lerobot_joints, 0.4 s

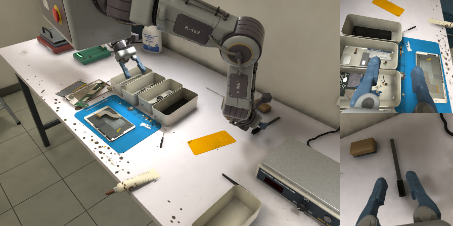R joints 74 50 25 84 -32 30 113, 419 -363 47, 76 1 -65, 1 -100 0, 33. L joints 44 55 76 134 12 23 37, 164 27 144, 5 -76 -64, -100 -6 0, 53. Torso joints 561. Base. Camera -246 -783 658, 45 64 -62, 82 -57 0
{"right_j1.pos": 74.4, "right_j2.pos": 49.7, "right_j3.pos": 24.6, "right_j4.pos": 83.9, "right_j5.pos": -32.5, "right_j6.pos": 30.3, "right_j7.pos": 112.7, "right_grip.pos": 45, "left_j1.pos": 43.6, "left_j2.pos": 54.6, "left_j3.pos": 76.4, "left_j4.pos": 134.0, "left_j5.pos": 12.5, "left_j6.pos": 23.5, "left_j7.pos": 37.4, "left_grip.pos": 73, "t1.pos": 561.4, "forward.pos": 0.0, "left.pos": 0.0, "turn_left.pos": 0.0}

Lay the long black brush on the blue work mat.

{"right_j1.pos": 74.0, "right_j2.pos": 49.7, "right_j3.pos": 24.5, "right_j4.pos": 83.4, "right_j5.pos": -32.8, "right_j6.pos": 30.0, "right_j7.pos": 112.7, "right_grip.pos": 45, "left_j1.pos": 43.9, "left_j2.pos": 54.7, "left_j3.pos": 76.3, "left_j4.pos": 134.3, "left_j5.pos": 12.6, "left_j6.pos": 23.6, "left_j7.pos": 37.7, "left_grip.pos": 73, "t1.pos": 557.2, "forward.pos": 0.0, "left.pos": 0.0, "turn_left.pos": 0.0}
